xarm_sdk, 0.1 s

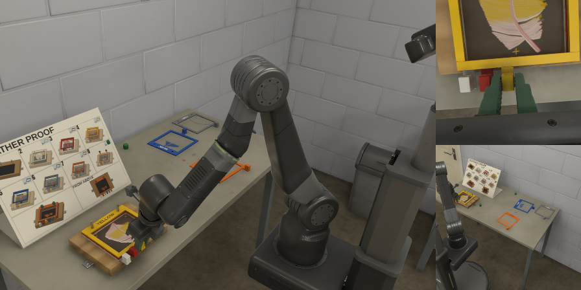R 413 323 61, 31 0 -95, -1 -100 0, 16. Base. Camera -179 876 863, 47 -72 -51, -82 -57 6
arm.set_servo_cartesian([413.0, 322.7, 60.8, -179.9, -18.2, -0.9])
arm.set_gripper_position(124)
base.move(0.0, 0.0, 0.0)

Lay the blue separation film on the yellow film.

arm.set_servo_cartesian([408.7, 322.7, 75.5, -179.9, -18.2, -0.9])
base.move(0.0, 0.1, 0.0)
